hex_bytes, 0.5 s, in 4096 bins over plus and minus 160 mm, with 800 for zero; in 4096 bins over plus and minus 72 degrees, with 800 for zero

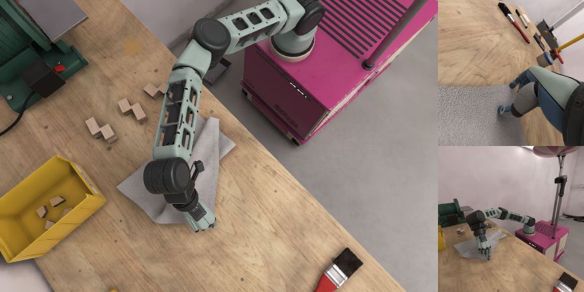R -79 818 29, -7 100 -5, 67 1 -74, 28, tips 13 12 105, 12 68 105, 5 36 62, -8 34 55, -18 33 50. Camera 1731, -5 96 27, 100 5 0

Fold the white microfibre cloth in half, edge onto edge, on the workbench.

8037987EB800800800EA18068687EC8017937E88008017BF8018037D58088007DA
